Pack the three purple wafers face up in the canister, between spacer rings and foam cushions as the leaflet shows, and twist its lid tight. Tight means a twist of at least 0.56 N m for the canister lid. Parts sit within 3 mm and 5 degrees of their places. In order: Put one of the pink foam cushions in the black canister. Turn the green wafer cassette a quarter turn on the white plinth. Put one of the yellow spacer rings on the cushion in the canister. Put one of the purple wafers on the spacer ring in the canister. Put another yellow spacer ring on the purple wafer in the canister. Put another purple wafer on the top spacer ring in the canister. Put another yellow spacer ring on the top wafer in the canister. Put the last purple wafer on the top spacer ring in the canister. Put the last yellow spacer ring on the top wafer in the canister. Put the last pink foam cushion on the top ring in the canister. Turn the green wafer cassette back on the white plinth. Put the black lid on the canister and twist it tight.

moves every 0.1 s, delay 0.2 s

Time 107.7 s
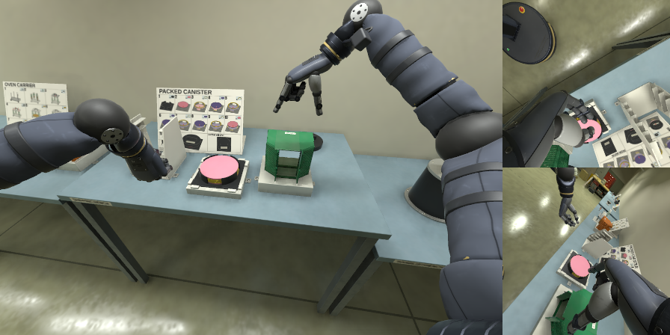C538 R533551382500600500401500516071t515488623i515604624m506543574r490540566l479539559e594542324 L435575362498539592499408539011t514466624i523440626m506440625r490459566l478461559e385545275 E483538

L476463494499496500500
L481472495499496500500
L487482496
L494491498500498500500
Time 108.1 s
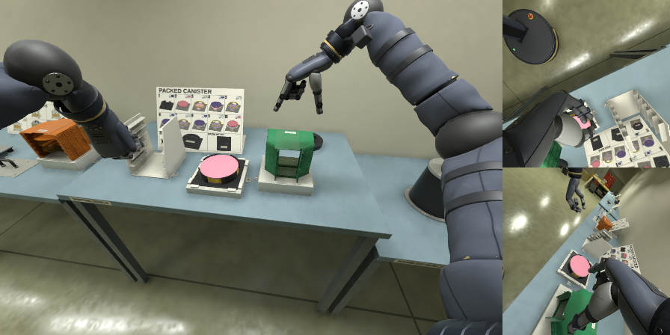C538 R533550382500600500401500516071t515488623i515604624m506543574r490540566l479539559e594541324 L424558359492542591496409541011t514466624i523440626m506440625r490459566l478461559e382537269 E483538

hold
L500500500
hold
hold
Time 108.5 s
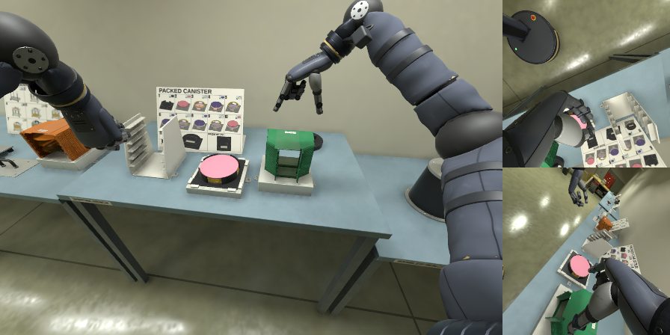C538 R533550382500600500401500516071t515488623i515604624m506543574r490540566l479539559e594541324 L420553358489542590495409542011t514466624i523440626m506440625r490459566l478461559e382535268 E483538

Ri501501499m500500504r500500501
Ri503502500m499503520r499499513l500499504
Ri505502500m498523542r498511539l500501526
Rm498555545r495544553l497524546
Ri503501500m499553529r498565540l492559539
Rm500536509r499549517l490563516
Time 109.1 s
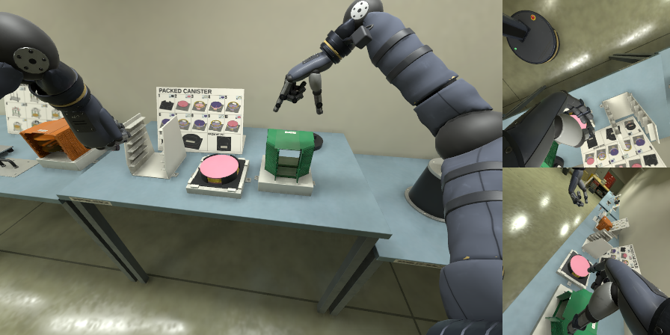C538 R533550382500600500401500516073t515488623i518605624m505547596r490539582l479536567e594541324 L420553358489542590495409542011t514466624i523440626m506440625r490459566l478461559e382535268 E483538

Rm500518500r501528500l496542497
Rr501511498l501514495
Rl502504498 L500499500
R500495499l500502499e501492499 L500495500e500494500
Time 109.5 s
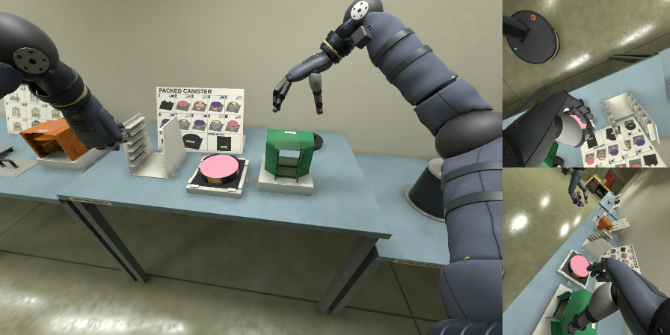C538 R533550382500600500401500516096t515488623i521606624m504601626r487600623l470600605e594541324 L420553358489542590495409542011t514466624i523440626m506440625r490459566l478461559e382535268 E483538

R500487499e501485499 L500487500e500486500
R500479499e499480500 L500479499e500480500
R500476499e497479501 L500476499e501479501
R500478500e498480501 L500478499e501481501
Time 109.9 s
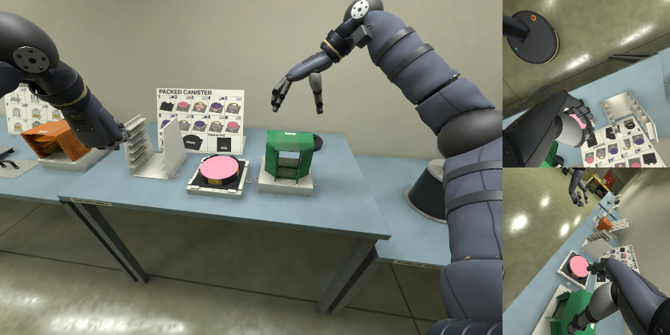C538 R533550382500600500401500516096t515488623i521606624m504606625r488607622l472604602e594540324 L420553358489542590495409542011t514466624i523440626m506440625r490459566l478461559e382534268 E483538

R500480500e499481501 L500480500e500481501
R500481500e500480500 L500481500e500479500
R500481500e500480500 L500482500e500480500
R500483500e501481500 L500483499e499482500
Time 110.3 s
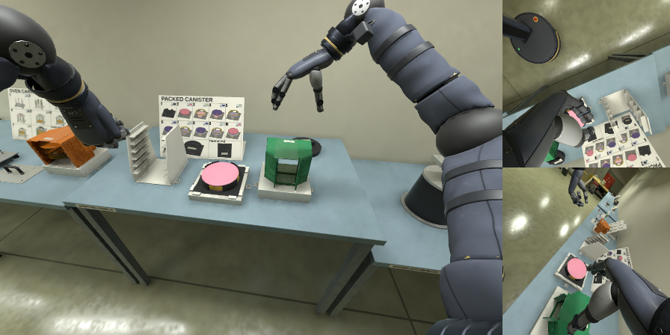C538 R533549382500600500401500516096t515488623i521606624m504606625r488607622l472604602e594540324 L420551358489542590495409542011t514466624i523440626m506440625r490459566l478461559e382534268 E483538

R500489500e502485500 L500488500e499485500
L500496500
hold
R500500500
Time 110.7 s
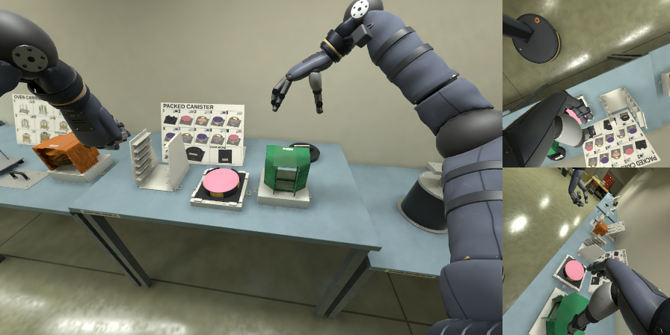C538 R533550382500600500401500516096t515488623i521606624m504606625r488607622l472604602e594541324 L420553358489542590495409542011t514466624i523440626m506440625r490459566l478461559e382535268 E483538

hold
hold
B502500503
B511500514
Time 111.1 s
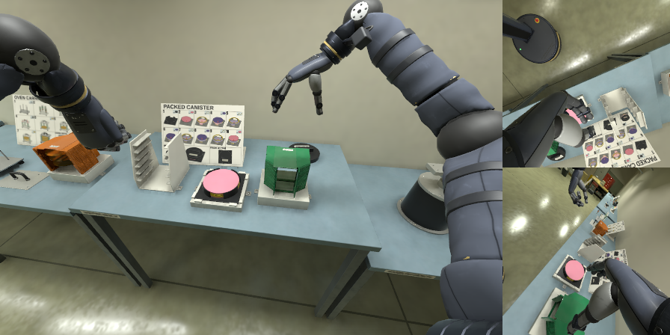C538 R533551382500600500401500516096t515488623i521606624m504606625r488607622l472604602e595541324 L420553358489542590495409542011t514466624i523440626m506440625r490459566l478461559e382535268 E483538

B524501529
R496502504 L496503504 B536501545
R493503507499500499500 L493504506 B546502556
R494502505 B553503565
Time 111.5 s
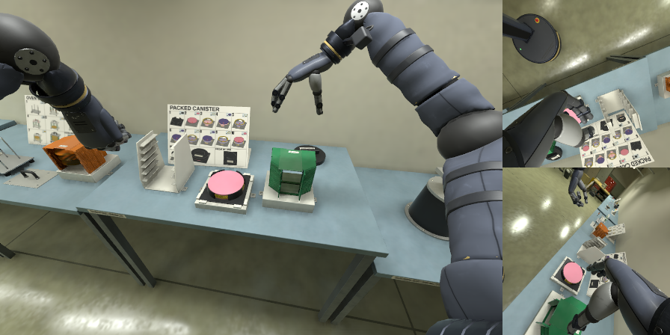C537 R532550382499600501401499516096t515488623i521606624m504606625r488607622l472604602e593541326 L420552358489541590495409541011t514466624i523440626m506440625r490459566l478461559e381535270 E483538

L497501500 B557504570
B557504569
B553503564
B547503556
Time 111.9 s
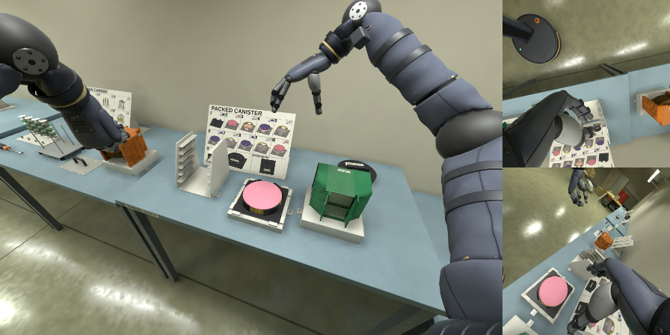C538 R532551382500600500401500516096t515488623i521606624m504606625r488607622l472604602e594541324 L420553358489542590495409542011t514466624i523440626m506440625r490459566l478460559e382535267 E483538

B538502546
B526501531
R503498496 L503497497 B513501515
R505497494 L505496496
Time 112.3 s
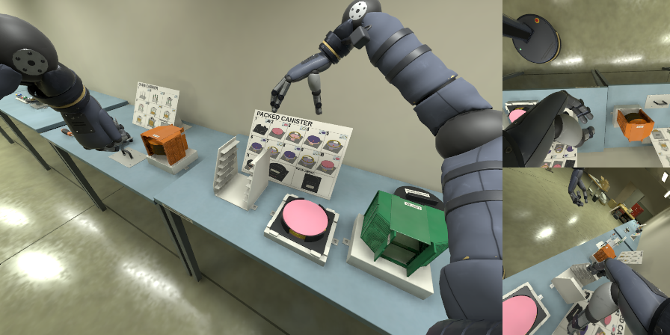C538 R532551382500600500401500516096t515488623i521606624m504607625r488607622l472604602e594541323 L420554357489542590495409542011t514466624i523440626m506440625r490459566l478460559e382535267 E483538

hold
hold
hold
hold
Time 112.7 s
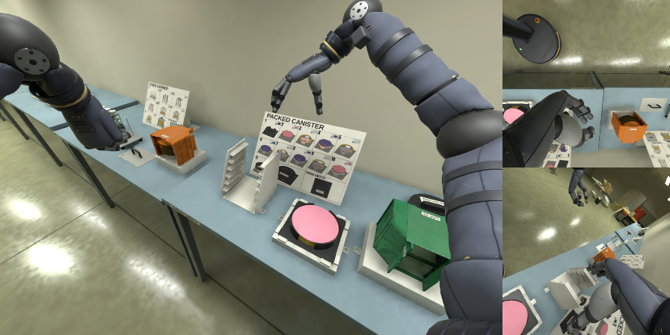C538 R532550382500600500401500516096t515488623i521606624m504607625r488607622l472604602e594541324 L420553358489542590495409542011t514466624i523440626m506440625r490459566l478460559e382535268 E483538

R499501501
hold
hold
hold
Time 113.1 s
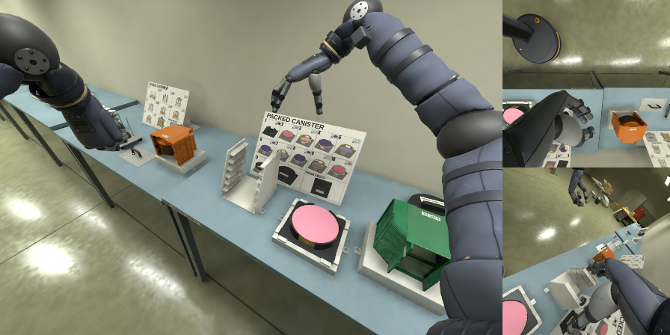C538 R533551382500600500401500516096t515488623i521606624m504607625r488607622l472604602e595541324 L420553358489542590495409542011t514466624i523440626m506440625r490459566l478460559e383535268 E483538

R509502500500503500500t500502501i500498501m500498500r500498500l500499501
R519504499500507500500t500510501i500490501m500490500r500490500l501493504
R533507497500511500500t500512501i500489501m500488500r500488500l501492504
R544508495500514500500t500513501i500487500m500488500r500488500l501492504
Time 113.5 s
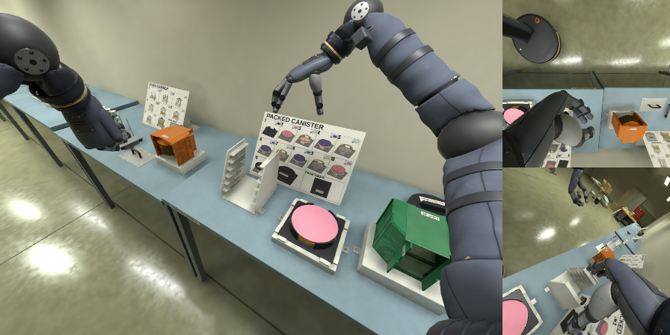C538 R534551382500600500402500518096t515488623i521606624m504606625r488607622l472604602e596541323 L420553358489542590495409542011t514466624i523440626m506440625r490459566l478460559e382535268 E483538

R549510495500516500500i500489500m500488500r500488500l500492504
R550511497500517500500i500488500m500488500r500488500l500492503
R551513497500517500500t500503498i500489500m500488500r500488500l500490502
R551514497500516500500t500508499i500495500m500495500r500495500e527507471
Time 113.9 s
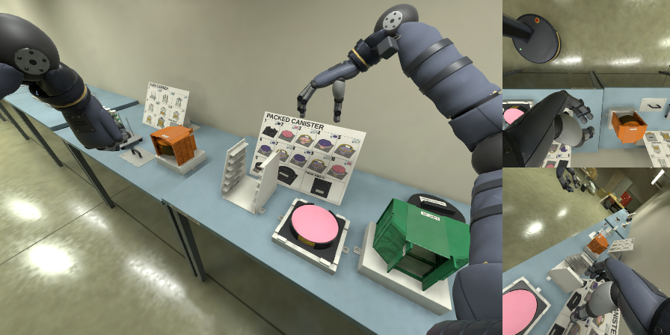C538 R551554380500600500407500537072t515503626i521590625m504591625r488591622l472594607e608545315 L420553358489542590495409542011t514466624i523440626m506440625r490459566l478460559e382535268 E483538

R551513497500516500500t500510500i500496500m500495500r500495500l500495500
R552510498500517500500t500501500m500498500l500496500
R552510497500517500500t500505500i500494499m500495499
R551510496500517500500t500499500i500499500m500499500
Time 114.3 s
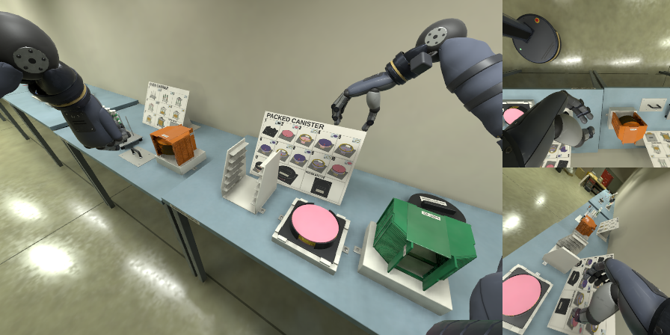C538 R573560379500600500419499559055t515510624i521580625m504581625r488581622l473584609e620549303 L420553358489542590495409542011t514466624i523440626m506440625r490459566l478460559e382534268 E483538

R551510496500517500500t500508500i500497500m500498500
R551510497500517499500t500503500i500502500m500501500
R551509497500517499500t500505500i500499500m500499500
R551508496500516500500t500499500i500502500m500501500
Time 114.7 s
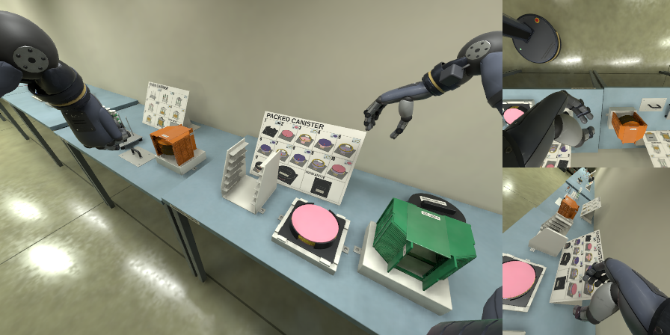C538 R596564378499600500437499578049t515513625i521577625m504578625r488579622l473581609e627552292 L420553358489542590495409542011t514466624i523440626m506440625r490459566l478460559e382534268 E483538

R552509497500516500500t500499500
R552511498500517500500t500499500
R551513498500517499500
R551514497500517499500
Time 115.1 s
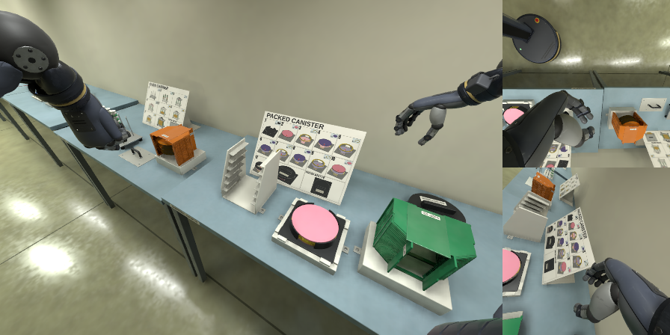C538 R618568376499600500458499591047t515516625i521577625m504578625r488579622l473581609e630554285 L420553358489542590495409542011t514466624i523440626m506440625r490459566l478460559e382534268 E483538

R551512496500517500500
R551510496500517500500
R550510497500517499500
R549513498500517499500
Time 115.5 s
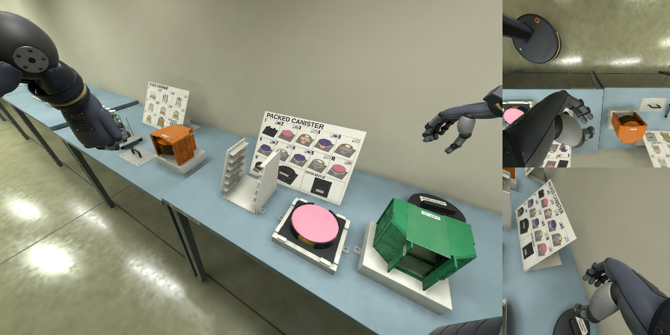C538 R640574375499600500483500598047t515515624i521578625m504578625r488579622l473581609e632555280 L420553358489542590495409542011t514466624i523440626m506440625r490459566l478460559e382534268 E483538

R545521498500516499500
R540529499500515499500
R533538499500514499500
R524545499500512500500
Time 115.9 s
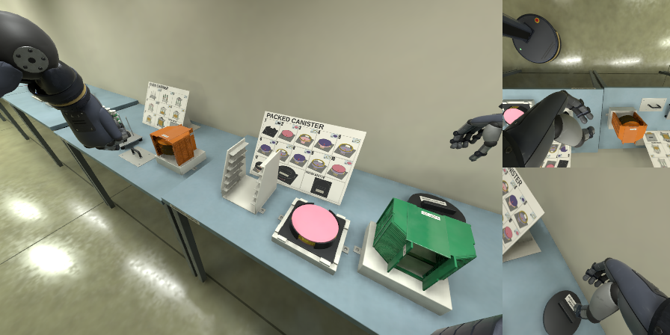C538 R662580374499600500508500600048t515515624i521578625m504578625r488579622l473581609e632555281 L420553358489542590495409542011t514466624i523440626m506440625r490459566l478460559e382534268 E483538

R516549499500510500500
R512550500500508499500
R510550500501508499500
R509550500501508500500
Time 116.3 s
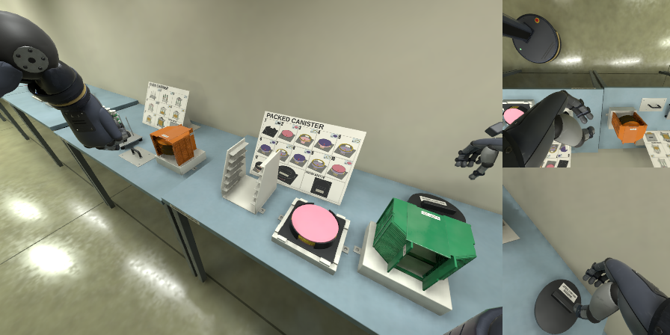C538 R673599374499600500526501597048t515515624i521578625m504578625r488579622l473581609e632556280 L420553358489542590495409542011t514466624i523440626m506440625r490459566l478460559e382534268 E483538

R509548500500508500500
R508544500500507500500
R507535500500505500500
R505524499500504499500e496503511
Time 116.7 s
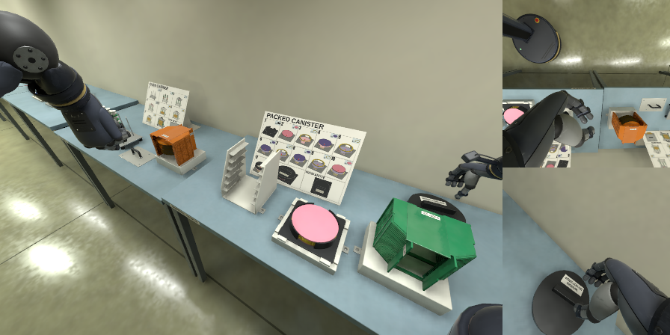C538 R677620374500600500537500593048t515515624i521578625m504578625r488579622l473581609e631558283 L420553358489542590495409542011t514466624i523440626m506440625r490459566l478460559e382534268 E483538

R503512500
hold
hold
hold
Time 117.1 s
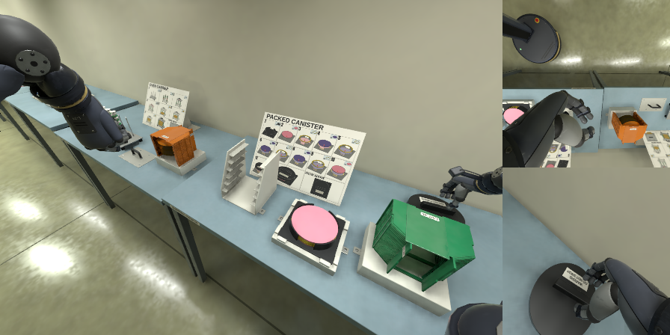C538 R680633374500600500543500591048t515515624i521578625m504578625r488579622l473581609e629561287 L420554358489542590495409542011t514466624i523440626m506440625r490459566l478460559e382535268 E483538

hold
R496505501500499500500
R494512501500498501500
R495516501
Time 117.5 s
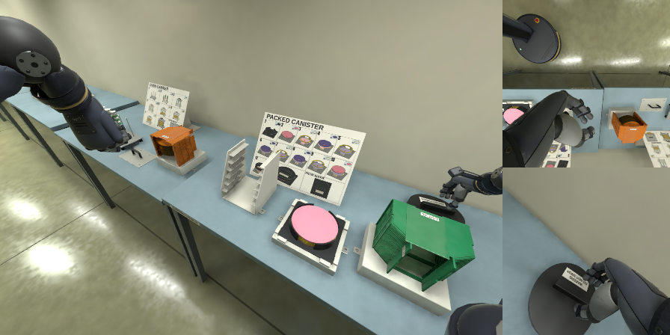C538 R680633374500600500542500591048t515515624i521578625m504578625r488579622l473581609e629561288 L420554358489542590495409542011t514466624i523440626m506440625r490459566l478460559e382535268 E483538

R498516500
R498516500
R500513500
R500508499
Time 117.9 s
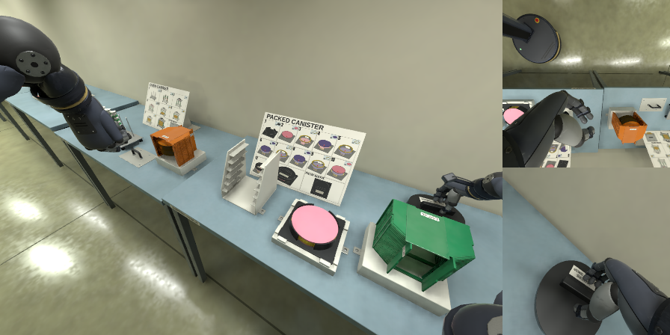C538 R678640374499600500541500591048t515515624i521578625m504578625r488579622l473581609e628564290 L420554358489542590495409542011t514466624i523440626m506440625r490459566l478460559e382535268 E483538

hold
hold
Rt500505500i500496500m500496500r500496500l500497500
Ri500495500m500495500r500495500l500496500
Rt500505500m500495500r500495500l500496500
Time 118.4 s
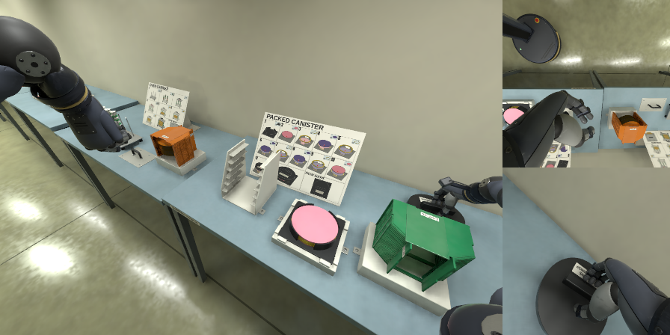C538 R678643374499600500541500591048t515515624i521578625m504578625r488579622l473581609e627565291 L420554358489542590495409542011t514466624i523440626m506440625r490459566l478460559e382535268 E483538

Rt500505500i500496500m500495500r499495500l500496500
Rt500504500i500496500m500495500r499495500l500496500
Rt500504500i500496500m500495500r500495500l500496500
Rt500505500i500496500m500495500r500495500l500496500
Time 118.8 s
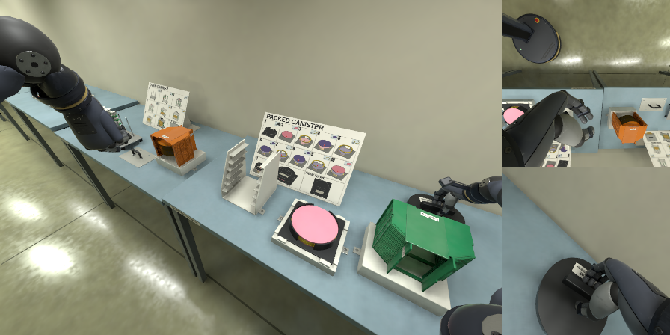C538 R678643374499600500541500591036t515521625i521573625m504572625r488573622l472576609e627565291 L420554358489542590495409542011t514466624i523440626m506440625r490459566l478460559e382535268 E483538

Rt500505500i500496500m500495500r500495500l500495500
Rt500505500i500496500m500495500r500495500l500495500
Rt500505500i500496500m500498500r500495500l500495500
Rt500505500i500496500m500501500r500494500l500494500
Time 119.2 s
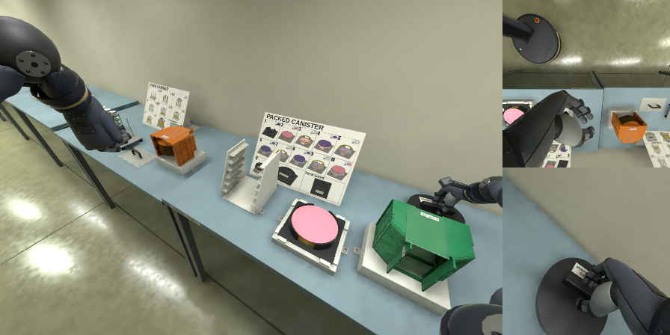C538 R678642374499600500541500591025t515526625i521567625m504566625r487566622l472571609e627565291 L420554358489542590495409542011t514466624i523440626m506440625r490459566l478460559e382535268 E483538

Rt500505500i500496500r500494500l500494500
Rt500505500i500495500r500500499l500494500
Rt500500499i500495500r500501499l500494500
Rt500507498i500497499m500498499r500498499l500498500
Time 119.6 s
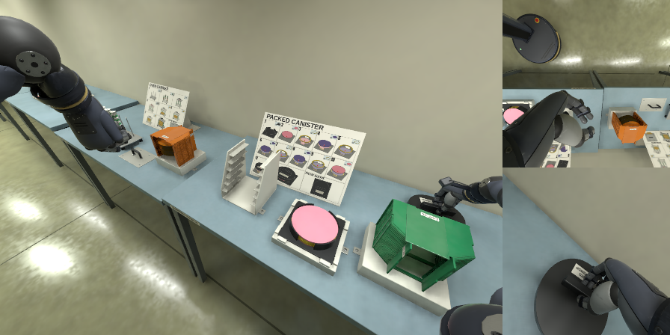C538 R678642374499600500541500591018t515531625i521563625m504565625r487561622l472564609e627565291 L420554358489542590495409542011t514466624i523440626m506440625r490459566l478460559e382535268 E483538

Rt502519493i500492496m500495498r501498499
R500500500t503530488i499487494m500492497r501497499
Rt503531487i499484494m500493498r501496499
Rt503528488r500496499
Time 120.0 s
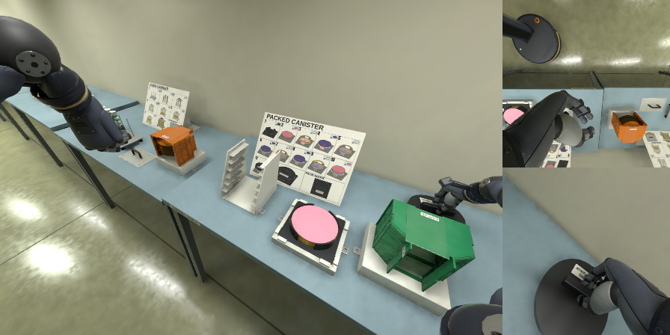C538 R678642374499600500541500591015t515533624i521562625m504564624r487561621l472560609e627565291 L420554358489542590495409542011t514466624i523440626m506440625r490459566l478460559e382535268 E483538

R500499500i500482494
Rr500495498
Rt502527488i499482493
hold
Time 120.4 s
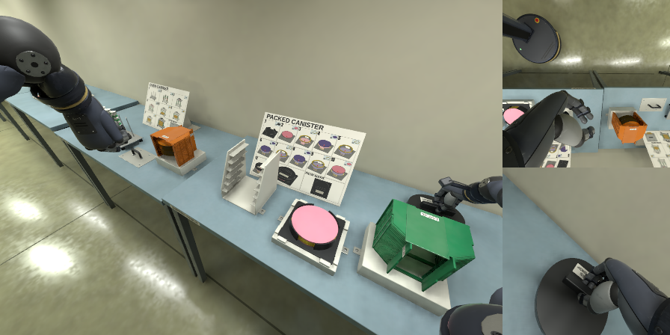C538 R678642374499600500541500591012t516535624i521563625m504562624r487561621l472560609e627565291 L420554358489542590495409542011t514466624i523440626m506440625r490459566l478460559e382535268 E483538

R500498500
R499492500500499500500
R499483499500497500500
R496473497500493500500
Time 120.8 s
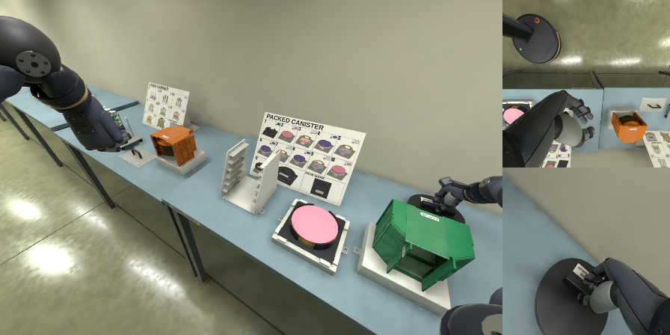C538 R678642374499600500541500591012t516535624i520563625m504562624r487560621l472560609e627565291 L420554358489542590495409542011t514466624i523440626m506440625r490459566l478460559e382535268 E483538

R494466496500488500500
R492459494500484500500
R491455494500482500500
R492454493500482500500t500527488r501497499
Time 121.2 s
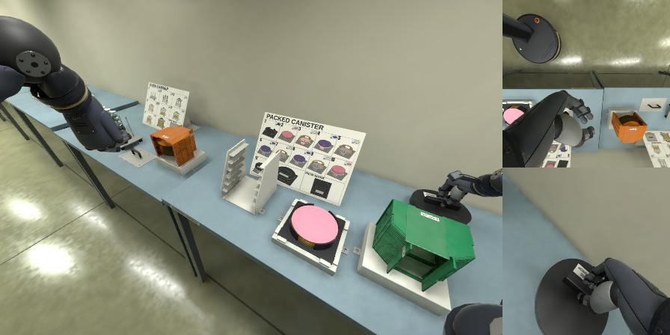C538 R676632373500600500531500595012t516535624i520563625m504562624r487560621l472560609e629561286 L420554358489542590495409542011t514466624i523440626m506440625r490459566l478460559e382535268 E483538

R491454493500481501500
R491454493500481501500
R491455494500481500500
R490459492500481500500
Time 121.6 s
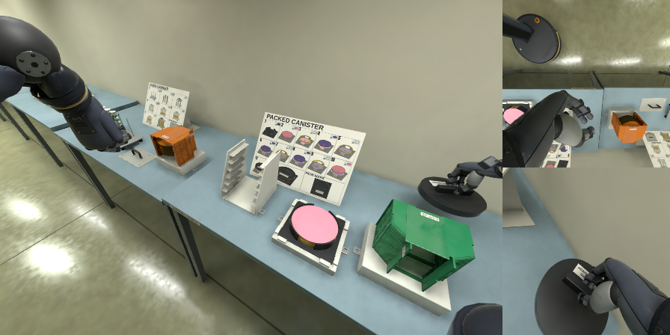C538 R673613371500600500504500600012t516535624i520563625m504562624r488560621l472560609e632557280 L420554358489542590495409542011t514466624i523440626m506440625r490459566l478460559e382535268 E483538

R487465491500481501500
R484475488500482501500
R480485486500482500500
R478493483499481500500t500527488m501494497r500497499
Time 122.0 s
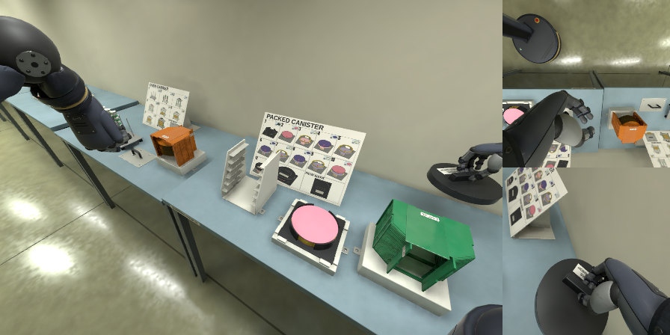C538 R669595367500600500476500597012t516535624i520563625m504562624r488560621l472560609e632556281 L420554358489542590495409542011t514466624i523440626m506440625r490459566l478460559e382535268 E483538

R476498482499481501500
R475500482500481501500
R475501481500481500500e505502483
R475500481500482500500
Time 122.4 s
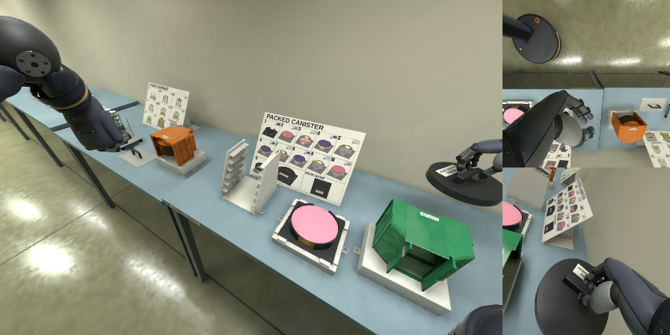C538 R659591360500600500451500587012t516535624i520563625m504562624r488560621l472560609e633555276 L420554358489542590495409542011t514466624i523440626m506440625r490459566l478460559e382535268 E483538

R475499481499482501500
R474499480499481501500
R473499480500481501500
R472500483500482501500
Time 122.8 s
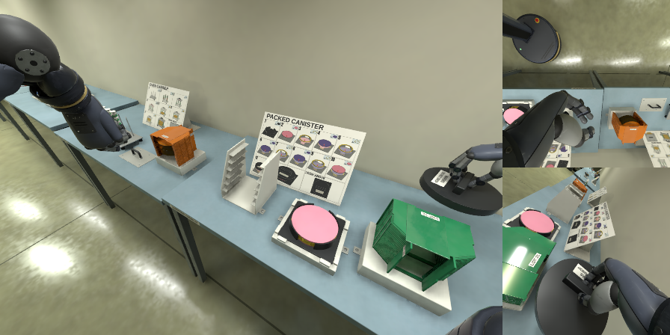C538 R649591352500600500429500570012t516535624i520563625m504562624r487560621l472560609e635555268 L420553358489542590495409542011t514466624i523440626m506440625r490459566l478460559e382535268 E483538

R471500487499482501500
R468500491499482500500t499526489i500481493
R465499495500481500500
R462499500500481501500
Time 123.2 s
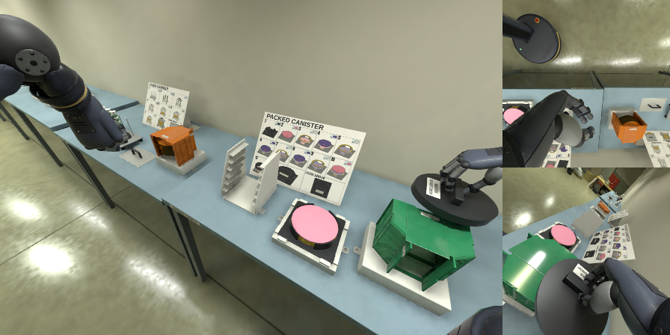C538 R637591345500600500412500548012t516535624i520563625m504562624r487560621l472560609e636554264 L420553358489542590495409542011t514466624i523440626m506440625r490459566l478461559e382535268 E483538

R460500503500482501500
R459500504500482500500
R459499505500481500500
R458499506499481500500
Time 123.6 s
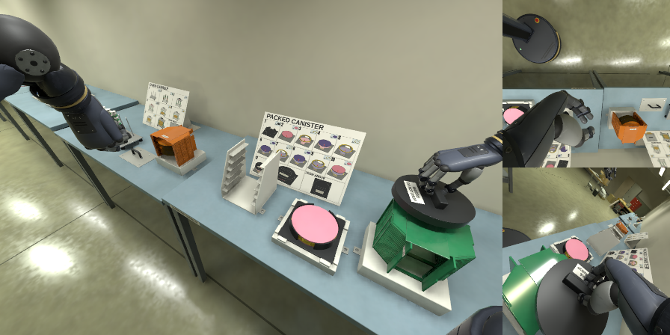C538 R621591344500600500402500521012t515535624i520562625m504562624r487560621l472560609e635554267 L420553358489542590495409542011t514466624i523440626m506440625r490459566l478460559e382535268 E483538

R458499506499482500500
R458499506500482501500
R458499506500482501500
R458499505500481500500
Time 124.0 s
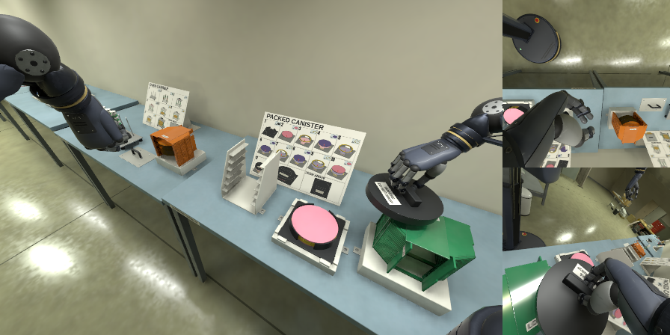C538 R603591347501600499400501493012t515535624i520562625m504562624r487560621l472560609e633555276 L420553358489542590495409542011t514466624i523440626m506440625r490459566l478460559e382535268 E483538

R458500504500481500500
R458500504500482500500e486500529
R458500505500482501500e484498530 Le500498500
R460503505500482501500
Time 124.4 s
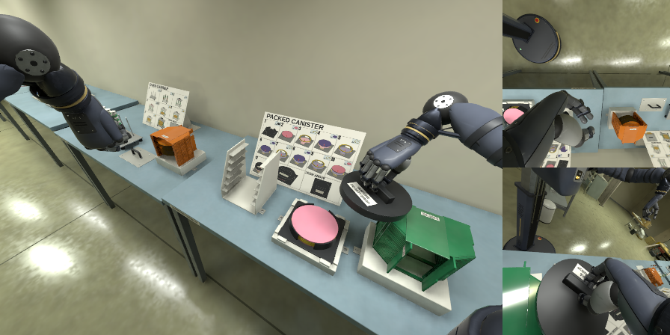C538 R585591349500600500406500466012t515535624i520562625m504562624r487560621l472560609e629557288 L420553358489542590495409542011t514466624i523440626m506440625r490459566l478460559e382535268 E483538

R464509504500482500500
R471518504500481500500
R478526503500481500500
R483534502500482501500
